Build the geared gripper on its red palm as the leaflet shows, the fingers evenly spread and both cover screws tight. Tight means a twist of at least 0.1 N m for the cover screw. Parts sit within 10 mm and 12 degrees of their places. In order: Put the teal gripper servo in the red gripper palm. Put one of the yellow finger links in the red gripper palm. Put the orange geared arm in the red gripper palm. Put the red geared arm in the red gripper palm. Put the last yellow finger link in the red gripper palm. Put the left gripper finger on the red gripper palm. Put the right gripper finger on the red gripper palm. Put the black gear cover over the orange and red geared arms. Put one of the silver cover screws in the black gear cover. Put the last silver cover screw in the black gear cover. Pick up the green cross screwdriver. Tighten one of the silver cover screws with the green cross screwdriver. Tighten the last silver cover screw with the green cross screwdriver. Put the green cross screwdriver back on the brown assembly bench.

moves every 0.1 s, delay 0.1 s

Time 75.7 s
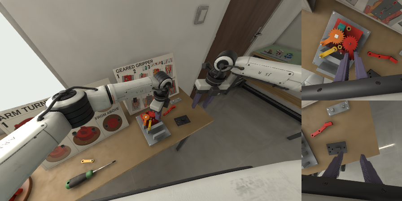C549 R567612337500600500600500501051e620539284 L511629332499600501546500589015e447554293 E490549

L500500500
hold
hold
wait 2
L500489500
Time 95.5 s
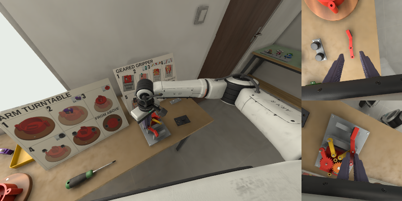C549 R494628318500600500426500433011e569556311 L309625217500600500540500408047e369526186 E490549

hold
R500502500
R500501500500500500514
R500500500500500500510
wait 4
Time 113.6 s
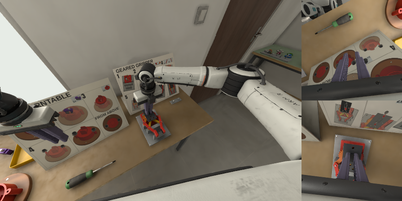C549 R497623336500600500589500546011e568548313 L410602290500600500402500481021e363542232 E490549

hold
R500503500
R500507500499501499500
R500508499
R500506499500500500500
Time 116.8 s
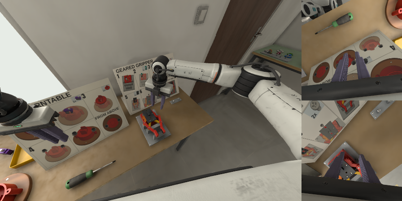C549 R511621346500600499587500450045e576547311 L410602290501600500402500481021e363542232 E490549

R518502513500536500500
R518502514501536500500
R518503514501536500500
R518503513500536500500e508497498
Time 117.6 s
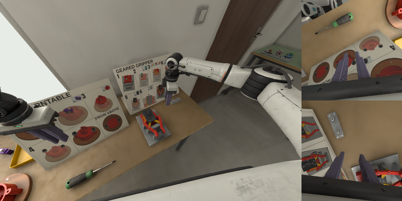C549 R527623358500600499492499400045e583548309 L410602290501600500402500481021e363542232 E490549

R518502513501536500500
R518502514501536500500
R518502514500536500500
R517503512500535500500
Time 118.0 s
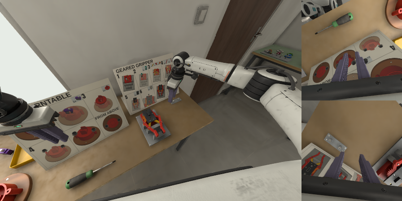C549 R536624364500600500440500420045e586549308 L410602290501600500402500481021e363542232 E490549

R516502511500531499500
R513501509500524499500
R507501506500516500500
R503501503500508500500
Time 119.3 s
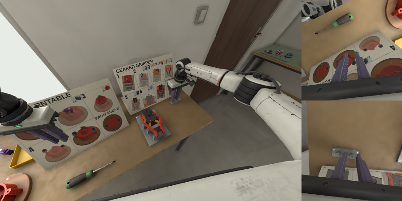C549 R542636372500600500410500456027e581554309 L410602290500600500402500481021e363542232 E490549

R500506500
R500502500
hold
R500500500500499500473
hold
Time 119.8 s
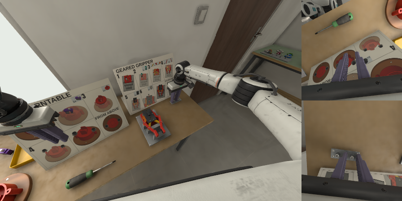C549 R543639372500600500410500456027e580556309 L410602290501600500402500481021e363542232 E490549

R500500500500500500500
hold
hold
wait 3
R500490500
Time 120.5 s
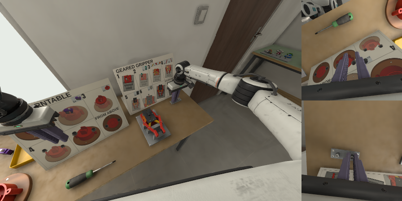C549 R543639372500600500411500455010e580556309 L410602290501600500402500481021e363542232 E490549

R500478500
R499465499
R495459497
R482464489
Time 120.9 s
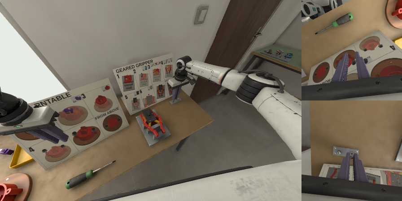C549 R542630372500600501411500455010e583552309 L410602290501600500402500481021e363542232 E490549

R468476479
R460489474
R456497473
R455501471
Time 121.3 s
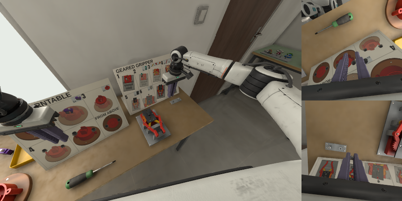C549 R530618364500600501411501455010e582548310 L410602290501600500402500481021e363542232 E490549

R455502471
R455501472
R456501472
R460501474
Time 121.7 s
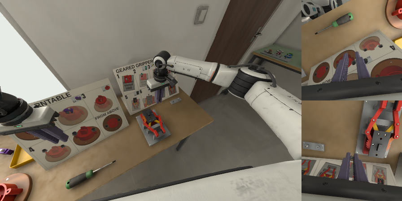C549 R509619352501600501411501455010e573549312 L410602290500600500402500481021e363542232 E490549

R466503478
R478508486
R489512493
R496509498
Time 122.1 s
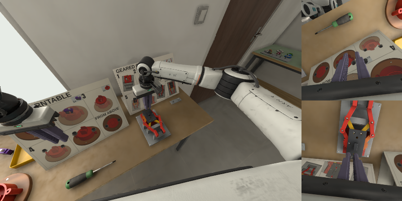C549 R495621343501600501411501455010e564551313 L410602290500600500402500481021e363542232 E490549

hold
R500500500
hold
hold
R500503500
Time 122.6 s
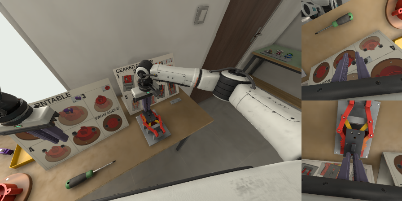C549 R494623342500600500411500455010e563552313 L410602290501600500402500481021e363542232 E490549

R499506500
R499507500
R500506500
hold
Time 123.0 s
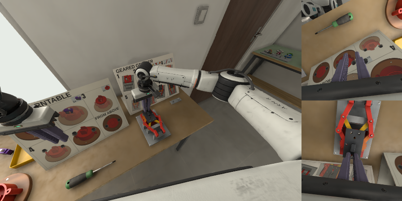C549 R493625342500600500411500455010e562553312 L410602290501600500402500481021e363542232 E490549

hold
R500500500
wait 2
R500502500
R500503500
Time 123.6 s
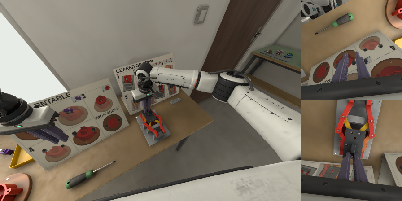C549 R493626342500600500411500455010e562554312 L410602290501600500402500481021e363542232 E490549

R500503500
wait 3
R499500500500500500514
R499500500500500500510
hold
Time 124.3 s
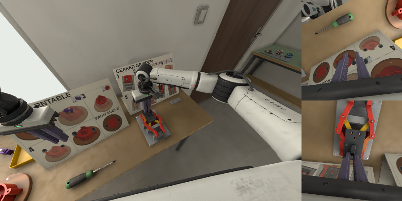C549 R494627342500600500411500455010e562554312 L410602290500600500402500481021e363542232 E490549

hold
hold
hold
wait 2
R501491500
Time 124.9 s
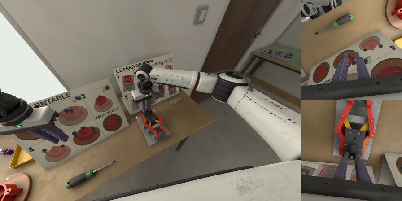C549 R493627342500600500411500455020e562554312 L410602290501600500402500481021e363542232 E490549

R503482502500500500526
R514482508
R527489514
R537497520
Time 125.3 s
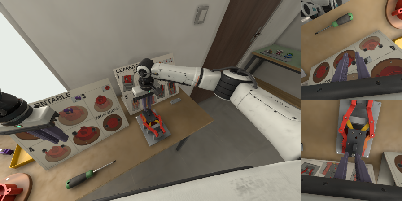C549 R496621343500600501411500455020e565551313 L410602290501600500402501481021e363542232 E490549

R543502524
R545505525
R545505525
R545505525
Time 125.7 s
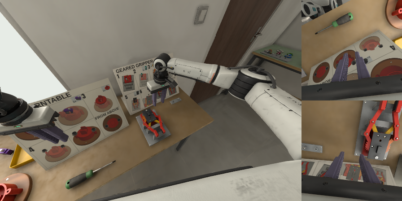C549 R514621353500600500411500455046e577550311 L410602290501600500402501481021e363542232 E490549

R546505525
R546505525
R545504525
R541504523
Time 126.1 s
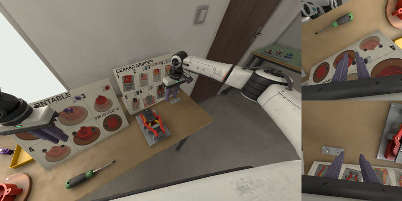C549 R532623363500600500411500455046e585550308 L410602290501600500402501481021e363542232 E490549

R537504521
R528503516
R519501510
R509500505
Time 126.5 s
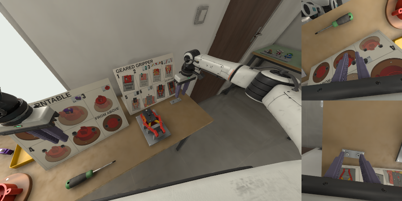C549 R551625373500600499411500455046e587550307 L410602290500600500402500481021e363542231 E490549

hold
hold
R500500500
R500502501500500500481
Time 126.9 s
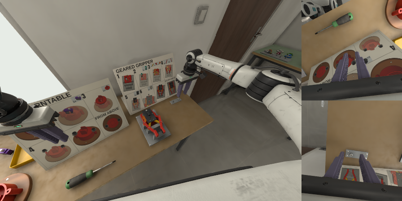C549 R554625374500600500411500455046e588549307 L410602290501600500402500481021e363542232 E490549

R498510504
R495519507
R495524507
R497526505
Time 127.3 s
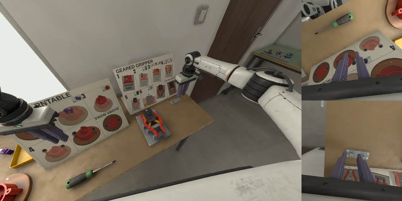C549 R553629376500600500411500455027e584551308 L410602290500600500402500481021e363542232 E490549

R499521503
R500514501
R500507500
hold
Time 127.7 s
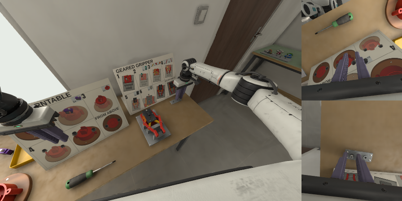C549 R552638377500600500411500455027e579555309 L410602290500600500402500481021e363542232 E490549

hold
hold
R500500500500500500473
hold
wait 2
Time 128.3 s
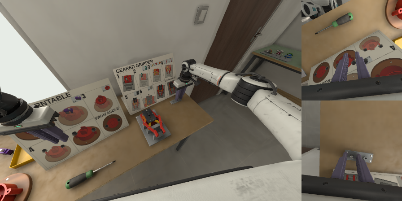C549 R552639377500600500411500455024e579556309 L410602290501600500402500481021e363542232 E490549

hold
hold
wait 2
R500489500
R500477500
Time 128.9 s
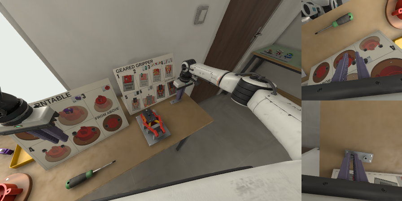C549 R552638377500600500411500455010e579556309 L410602290501600500402500481021e363542232 E490549

R499465499
R496459495
R484465485
R471477473
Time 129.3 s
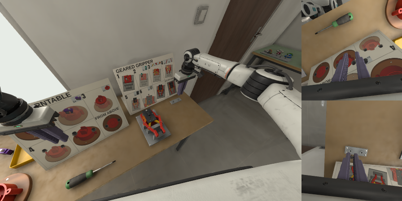C549 R550623375500600501411500455010e584549309 L410602290501600500402500481021e363542232 E490549

R464489466
R461497463
R461502462
R461502463
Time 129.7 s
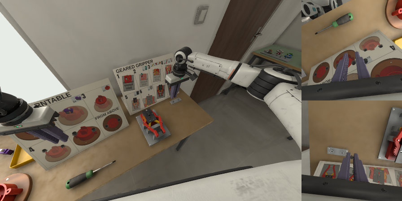C549 R534618361501600501411501455010e588548308 L410602290501600500402500481021e363542232 E490549

R460501463e489501504
R460501463
R461501463
R461501463
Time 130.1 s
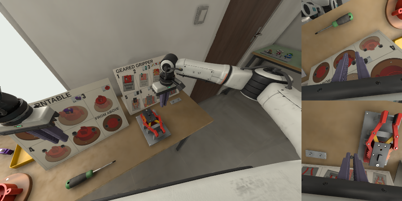C549 R516619344500600501411501455010e584549309 L410602290501600500402500481021e363542232 E490549

R464501466
R470503471
R480508481
R490512491
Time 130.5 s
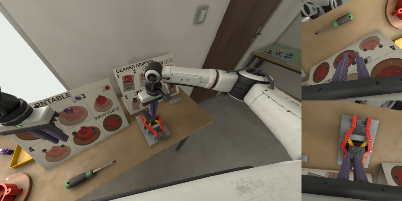C549 R502620331500600500411501455010e575551311 L410602290500600500402500481021e363542232 E490549

R497509497
hold
hold
hold
R499503501
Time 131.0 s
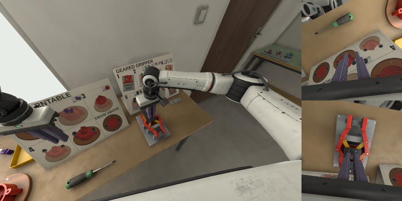C549 R500623329500600500411500455010e573553311 L410602290501600500402500481021e363542232 E490549

R499506501
R499507501
R499506501
R500503500
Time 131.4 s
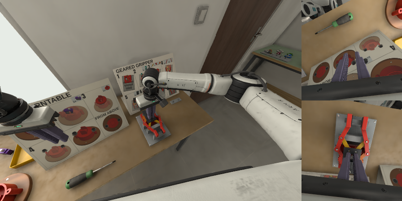C549 R500625330500600500411500455010e572554311 L410602290501600500402500481021e363542232 E490549

hold
hold
R500502500500501500500
R500503500
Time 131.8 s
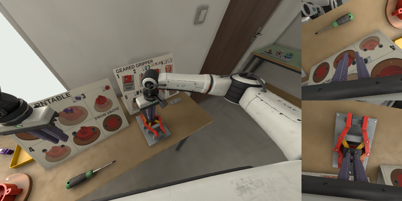C549 R500626330500600500411500455010e572554311 L410602290501600500402500481021e363542232 E490549

R500503500
hold
hold
R500501500
R500500500500500500514
R500500500500500500510
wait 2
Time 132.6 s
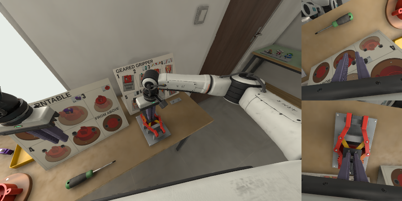C549 R500626330500600500410500456010e572555311 L410602290501600500402500481021e363542232 E490549

hold
hold
hold
hold
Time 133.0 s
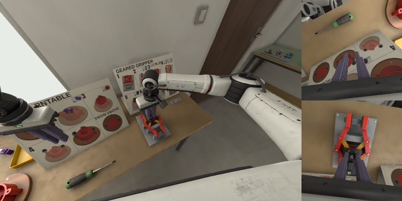C549 R500626330500600500410500456020e572555311 L410602290501600500402500481021e363542232 E490549

R501499500
R501498500500500500480
hold
hold
hold
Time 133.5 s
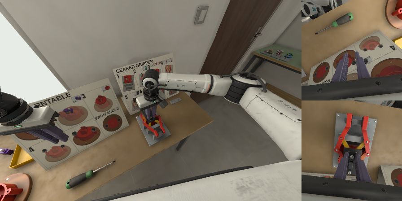C549 R500626330500600500410500456020e573554311 L410602290501600500402500481021e363542232 E490549

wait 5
R500499500
R500500500
R500501500
R500503500
R500503500
